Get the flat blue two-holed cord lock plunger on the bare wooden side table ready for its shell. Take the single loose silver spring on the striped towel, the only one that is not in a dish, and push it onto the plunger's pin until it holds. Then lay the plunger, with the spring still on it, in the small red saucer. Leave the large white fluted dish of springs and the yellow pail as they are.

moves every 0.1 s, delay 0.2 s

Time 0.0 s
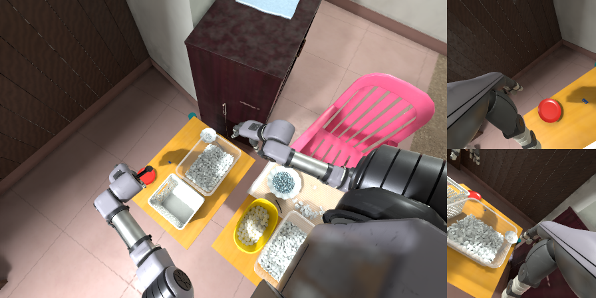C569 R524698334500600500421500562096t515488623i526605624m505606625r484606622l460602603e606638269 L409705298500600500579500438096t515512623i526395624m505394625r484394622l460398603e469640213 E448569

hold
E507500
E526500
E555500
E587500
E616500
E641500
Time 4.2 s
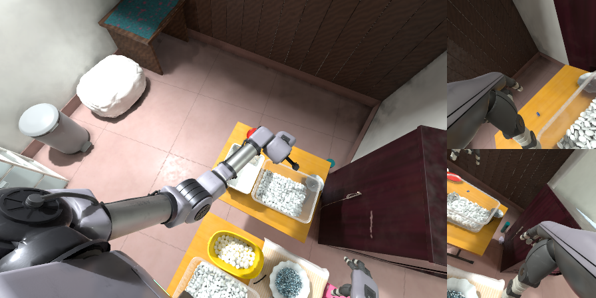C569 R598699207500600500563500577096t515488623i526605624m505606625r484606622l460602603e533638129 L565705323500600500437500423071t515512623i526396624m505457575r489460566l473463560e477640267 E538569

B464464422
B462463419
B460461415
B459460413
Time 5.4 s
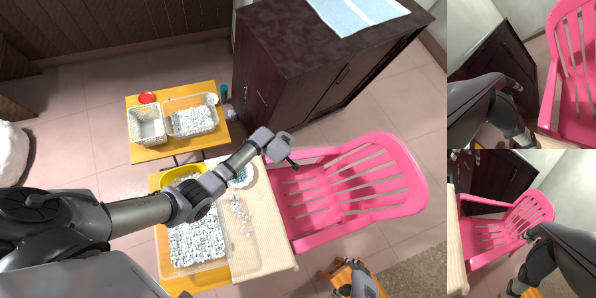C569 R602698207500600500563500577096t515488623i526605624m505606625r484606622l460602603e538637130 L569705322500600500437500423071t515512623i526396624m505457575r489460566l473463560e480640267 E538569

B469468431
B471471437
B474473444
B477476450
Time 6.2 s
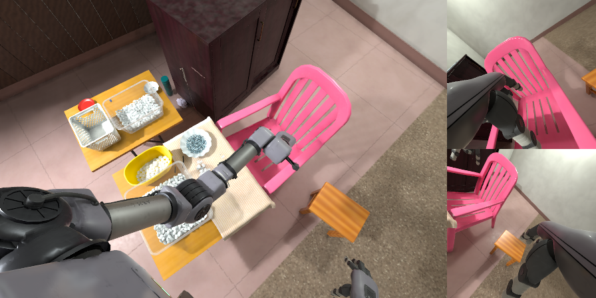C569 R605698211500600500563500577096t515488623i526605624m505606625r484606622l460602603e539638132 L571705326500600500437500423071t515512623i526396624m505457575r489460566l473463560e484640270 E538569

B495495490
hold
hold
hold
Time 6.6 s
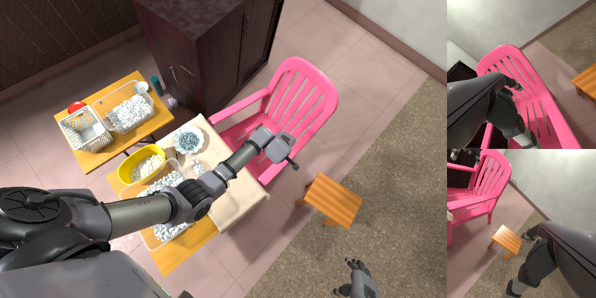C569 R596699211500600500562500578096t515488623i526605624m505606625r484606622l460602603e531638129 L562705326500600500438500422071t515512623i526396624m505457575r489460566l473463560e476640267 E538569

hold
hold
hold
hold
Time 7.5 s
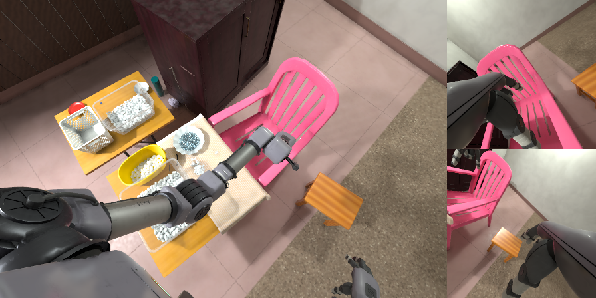C568 R596695214501600503561497579096t515488623i526605624m505606625r484606622l460602603e532638129 L561705326500600500438500422071t515512623i526396624m505457575r489460566l473463560e476640267 E538569

R492458523510496496500
R494468517508497497500
R495478511505498498500
R497489506503499499500
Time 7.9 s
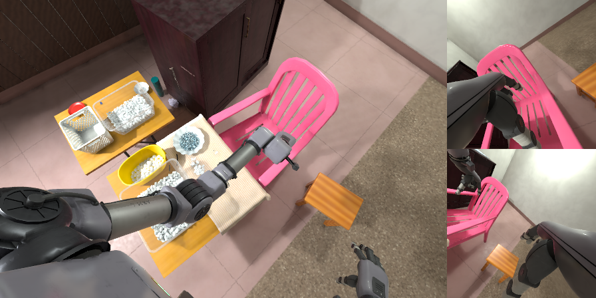C568 R593678225507598517555482581096t515488623i526605624m505606625r484606622l460602603e532638129 L561705326500600500438500422071t515512623i526396624m505457575r489460566l473463560e476640267 E538569

R499496502
hold
hold
hold
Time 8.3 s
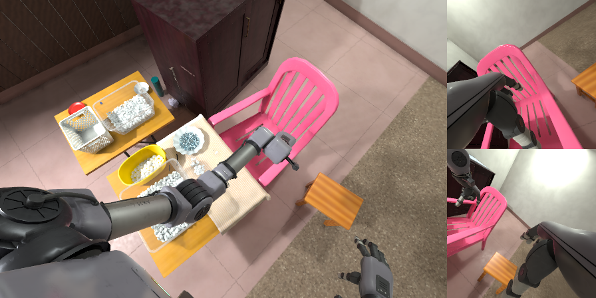C568 R592672228509597522554477581096t515488623i526605624m505606625r484606622l460602603e531638129 L561705326500600500438500422071t515512623i526396624m505457575r489460566l473463560e476640267 E538569

L499501501
L496502504502498500500
L492504508503496500500
L488506512505494500500
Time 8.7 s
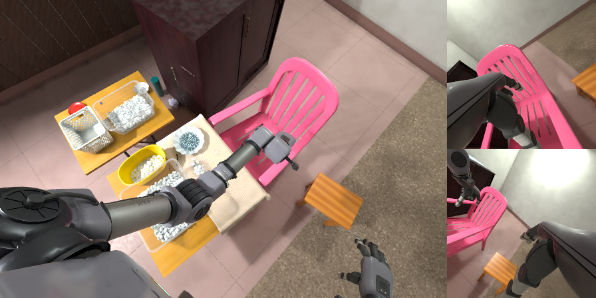C568 R592672228509597522554477581096t515488623i526605624m505606625r484606622l460602603e531638129 L561706327500600500438500422071t515512623i526396624m505457575r489460566l473463560e476640267 E538569

L484508517507492500500
L480508521509491500500
L476508524511490499500
L473508527513489498500
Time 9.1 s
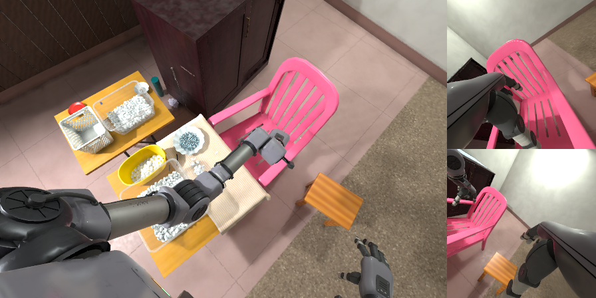C568 R592672228509597522554477581096t515488623i526605624m505606625r484606622l460602603e531638129 L556708333500600508446507416071t515512623i526396624m505457575r489460566l473463560e474642267 E538569

L470507528515489497500
L468505530517490496500
L466502530518492495500
L465500529518495494500
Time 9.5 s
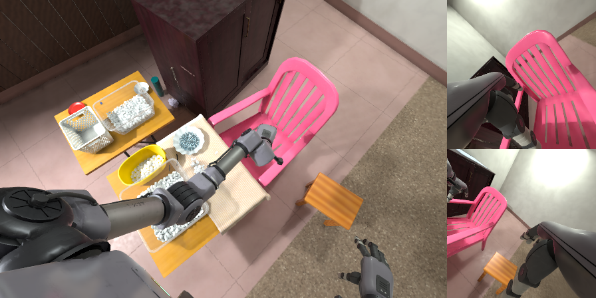C568 R592672228509597522554477581096t515488623i526605624m505606625r484606622l460602603e531638129 L545711345501596527459525412071t515512623i526396624m505457575r489460566l473463560e469644266 E538569

L466497526518498494500
L467495523518501493500
L470495518516504493500
L471495514514507493500
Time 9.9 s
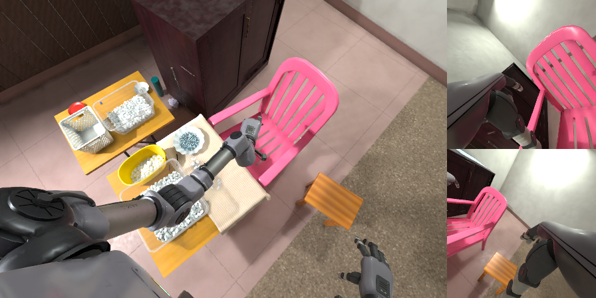C568 R592672228509597522554477581096t515488623i526605624m505606625r484606622l460602603e532638129 L531710357507586550467549419071t515512623i526396624m505457575r489460566l473463560e462647265 E538569

L478493510512511493500
L492488503508516491500
L504485495503520490500
L508488489497521493500e489503495
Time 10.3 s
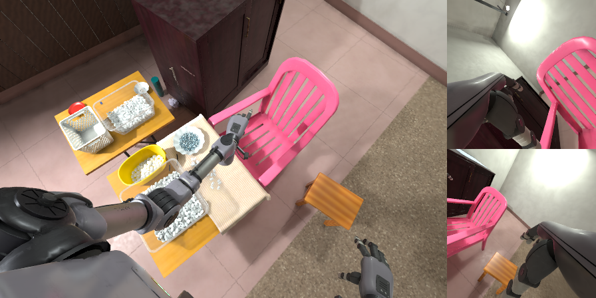C568 R592672228509597522554477581096t515488623i526605624m505606625r484606622l460602603e532638129 L522707363523574563464567435071t515512623i526396624m505457575r489460566l473463560e453650263 E538569

L503496485492521497500e490503495
L497502483488518501500
L489507483485514504500
L483510484483510508500
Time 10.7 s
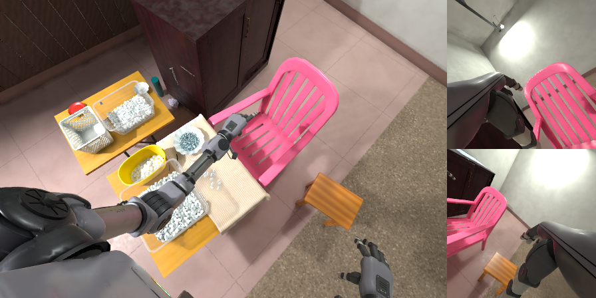C568 R592672228509597522554477581096t515488623i526605624m505606625r484606622l460602603e531638129 L524704358546575548451566443071t515512623i526396624m505457575r489460566l473463560e448651261 E538569

L476513487482505511500
L472513489482500513500
L468512492483496514500
L465510495485493514500
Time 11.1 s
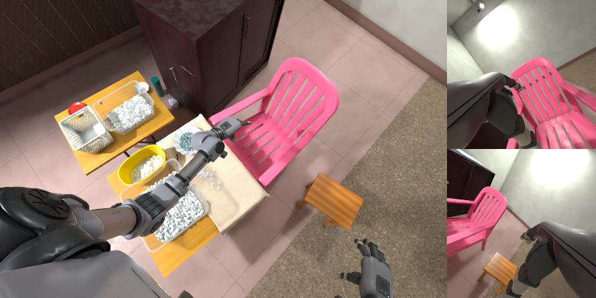C568 R592672228509597522554477581096t515488623i526605624m505606625r484606622l460602603e532638129 L516709351540589523437545436071t515512623i526396624m505457575r489460566l473463560e443652259 E538569

L465507497487490514500
L465504499489488513500
L468501500492487512500
L470500501494487511500
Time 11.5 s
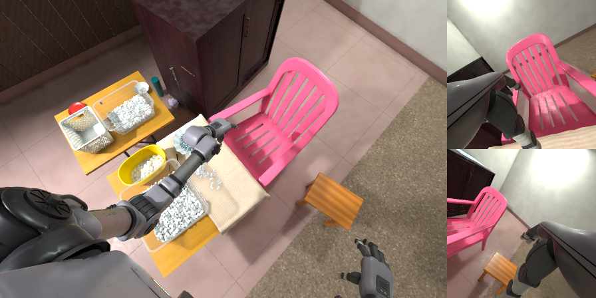C568 R592672228509597522554477581096t515488623i526605624m505606625r484606622l460602603e532638129 L501713348520598506439518423071t515512623i526396624m505457575r489460566l473463560e439653258 E538569

L474498502496488510500
L479498502498490508500
L484498501499491506500
L489498501499494504500
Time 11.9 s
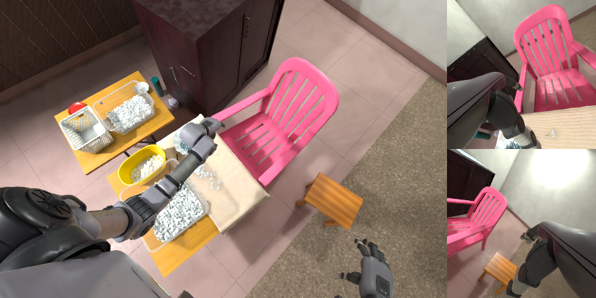C568 R592672228509597522554477581096t515488623i526605624m505606625r484606622l460602603e532638129 L489713349505600501452503412071t515512623i526396624m505457575r489460566l473463560e436653257 E538569

L494498501499497502500
L498499501500499501500
hold
hold
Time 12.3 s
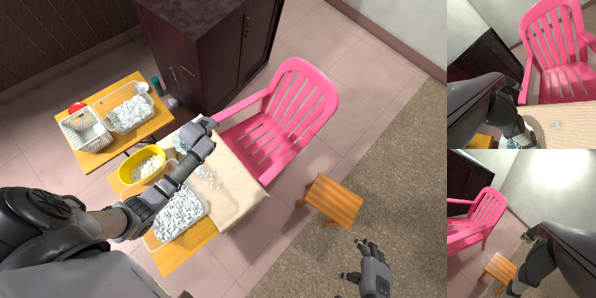C568 R592672228509597522554477581096t515488623i526605624m505606625r484606622l460602603e531638129 L484712349500600500459500409071t515512623i526396624m505457575r489460566l473463560e435653257 E538569

hold
L500500500t500498500i499506501
Lt500495501i499510501
Lt500492501i499512501
Lt500490501i499511498
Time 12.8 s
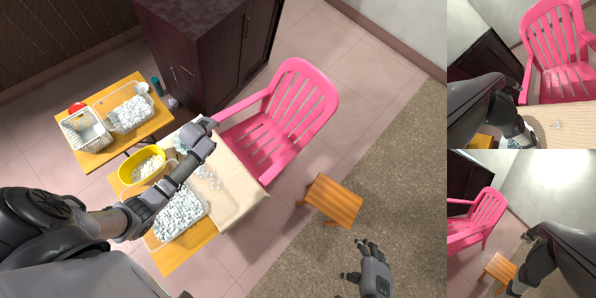C568 R592672228509597522554477581096t515488623i526605624m505606625r484606622l460602603e531638129 L484712349500600500459500409070t515512623i526397625m505457575r489460566l473463560e435653257 E538569

Lt500489500i499510493
Lt500489496i499510489
Lt500489491i499509487
Lt500490487i499509491
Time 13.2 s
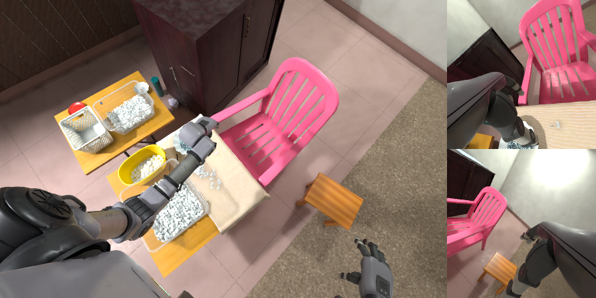C568 R592672228509597522554477581096t515488623i526605624m505606625r484606622l460602603e531638129 L484712349500600500459500409050t515500624i524413623m505457575r489460566l473463560e435653257 E538569

Lt500490488i499510495
Lt500490492i499510498
Lt500490496i499510499
R500503500e501503500 L499503500t500491499i499510500e500503500
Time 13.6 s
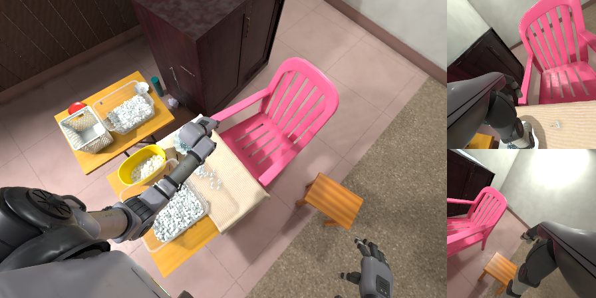C568 R592672228509597522554477581096t515488623i526605624m505606625r484606622l460602603e531638129 L484712349500600500459500409030t515486612i523426610m505457575r489460566l473463560e435653257 E538569

R500510500e501509500 L499510500t500490500i500505500e500510500
R500517500e501517500 L500518500t500492500i500505500e501518500
R500523500e499522500 L500523500t500493500i500504500e501522500
R500528500e497524502 L500528500i500501500e502523500
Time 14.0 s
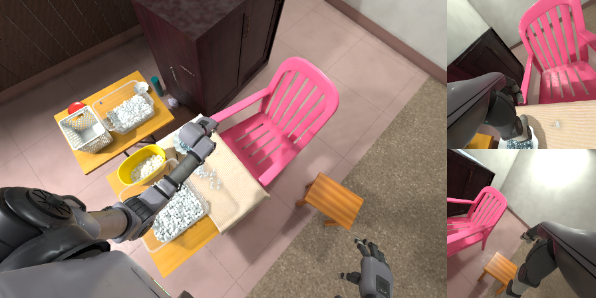C568 R592673228509597522554477581096t515488623i526605624m505606625r484606622l460602603e531639129 L484713349500600500459500409012t515474609i522437610m505457575r489460566l473463560e435654257 E538569

R500527500e497523501 L500526500t500501499i499505498m500500499r500500499l500500499e501522500
R499524500e499522500 L500523500t501493495i499512493m500500497r500500497l500500498e501522500
R500522500e500522500 L500521500t500501500i500501501m500499500r500500501l500500501e501522499
R500522500e501522500 L500522499t500498501m500500501r500500501l500500501e500522499
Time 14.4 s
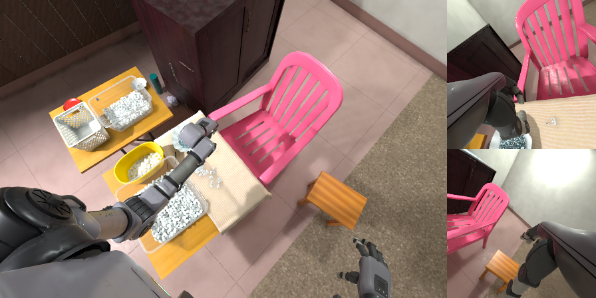C569 R595674230509597522552477582096t515488623i526605624m505606625r484606622l460602603e535639131 L484714349500600500461500408004t516468608i522441609m505457574r489460566l473463559e437653256 E538569

R500522500e501522500 L500523500e501522500
R500522500e501522500 L500522500i500497501e501522500
R500522500e501522500 L500522500e501522500
R500521500e501521500 L500521500e500522499
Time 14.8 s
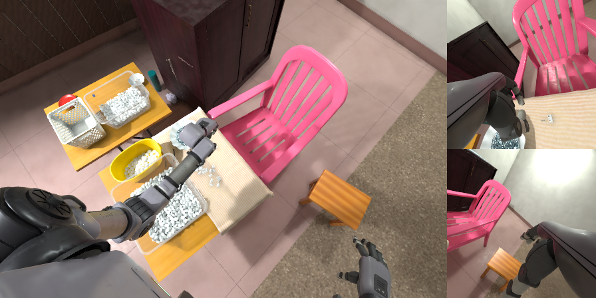C569 R595675230509597522553477582096t515488623i526605624m505606625r484606622l460602603e533639132 L486715351500600500460500408002t516466608i522442610m505457574r489460566l473463560e437654258 E538569

R500518500e503520498 L500519500e500522499
R500512500e505517497 L500512500e500519499
hold
R500501500
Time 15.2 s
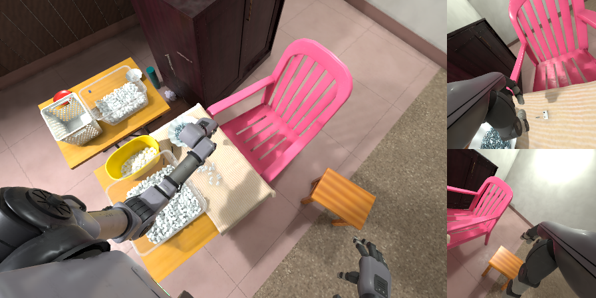C569 R594674233509597522553477581096t515488623i526605624m505606625r484606622l460602603e533639134 L486714354500600500459500409002t516466608i522441610m505457574r489460566l473463560e437653261 E538569

hold
hold
hold
L500510499500499500500
